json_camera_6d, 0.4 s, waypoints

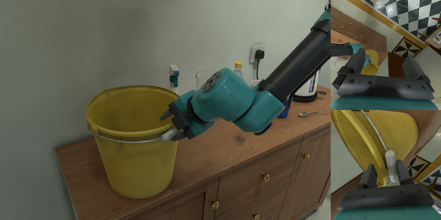R 22 39 669, -52 38 77, 52 85 -7, 50. L 184 -75 243, 1 87 49, -65 38 -66, 94. Camera 621, -1 -87 -49
{"right": {"position": [0.022, 0.039, 0.669], "rotation": [0.677, -0.365, 0.639, 0.521, 0.851, -0.067], "gripper": 0.050}, "left": {"position": [0.184, -0.075, 0.243], "rotation": [0.760, 0.318, -0.567, -0.649, 0.380, -0.659], "gripper": 0.094}}

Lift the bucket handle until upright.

{"right": {"position": [0.021, 0.023, 0.660], "rotation": [0.678, -0.364, 0.639, 0.520, 0.851, -0.067], "gripper": 0.050}, "left": {"position": [0.184, -0.075, 0.243], "rotation": [0.760, 0.318, -0.567, -0.649, 0.380, -0.659], "gripper": 0.094}}
